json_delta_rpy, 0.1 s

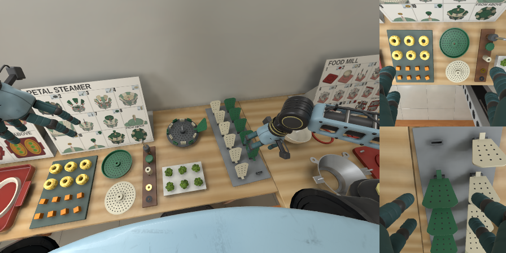R 329 -314 119, 8 1 -100, -2 100 0, 70, tips 19 -43 131, 19 43 131, -19 43 132, -19 -43 131. L 367 322 322, 0 0 -100, 0 -100 0, 112, tips 19 66 131, 19 -66 131, -19 -66 131, -19 66 131. Base. Head -9 57. Camera 121 -11 640, 53 -8 -84, -15 -99 0

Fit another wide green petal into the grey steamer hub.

{"right": {"position": {"x": 0.0, "y": -0.5, "z": -4.6}, "rotation": {"roll": 0.0, "pitch": -0.2, "yaw": 0.2}, "grip": 0.62}}
